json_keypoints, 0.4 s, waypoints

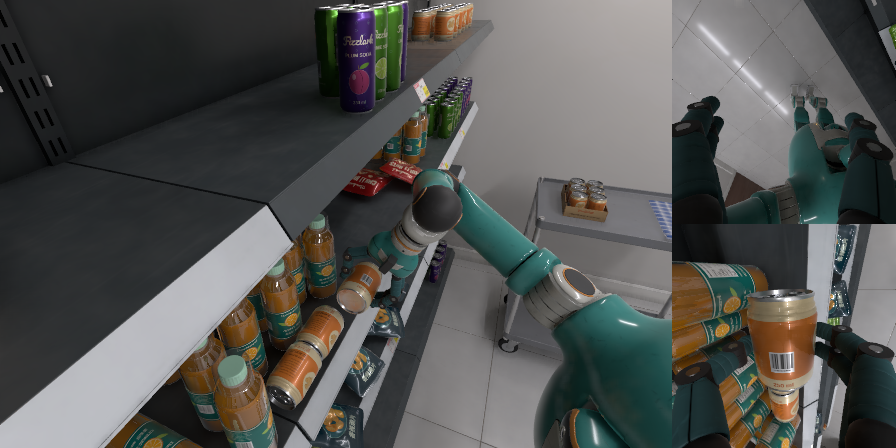R 383 -374 91, 38 -37 -85, -59 60 -53, 59, tips 0 -39 145, 12 37 147, -12 37 147. L 382 241 144, 0 0 -100, 0 -100 0, 126, tips 0 75 145, 12 -74 147, -12 -74 147. Camera 588 118 578, -26 -80 -54, -94 34 -5
{"right": {"points": [337.2, -329.4, 192.7, 406.1, -398.1, 112.2, 359.2, -350.6, 70.1], "thumb": [0.0, -38.7, 145.0], "index": [11.5, 37.3, 146.5], "middle": [-11.5, 37.3, 146.5]}, "left": {"points": [382.1, 240.8, 264.4, 382.1, 167.9, 144.3, 382.0, 314.0, 144.5], "thumb": [0.0, 75.1, 145.4], "index": [11.5, -74.1, 146.5], "middle": [-11.5, -74.1, 146.5]}}

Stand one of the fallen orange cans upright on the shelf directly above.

{"right": {"points": [311.9, -280.2, 235.0, 403.5, -339.5, 175.6, 360.5, -324.6, 129.6], "thumb": [0.0, -14.1, 139.1], "index": [11.5, 16.3, 142.5], "middle": [-11.5, 16.3, 142.5]}, "left": {"points": [381.8, 241.1, 264.7, 381.8, 168.2, 144.6, 381.7, 314.3, 144.8]}}
